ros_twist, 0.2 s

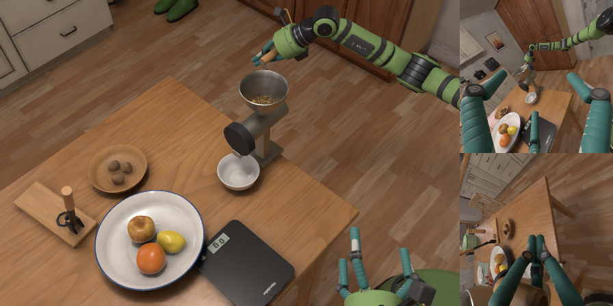R 622 -579 224, 75 -14 -65, -42 -85 -31, 2. L 473 87 416, -10 -99 -7, -99 10 -3, 102. Camera 663 406 1100, 3 -60 -80, -100 0 -5

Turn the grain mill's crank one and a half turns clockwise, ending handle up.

right_twist: {linear: {x: 0.039, y: -0.041, z: -0.069}, angular: {x: -0.09, y: -0.07, z: 0.00}}
right_gripper: {position: 0.000}
left_twist: {linear: {x: 0.000, y: 0.000, z: 0.000}, angular: {x: 0.00, y: 0.00, z: 0.00}}
left_gripper: {position: 0.102}
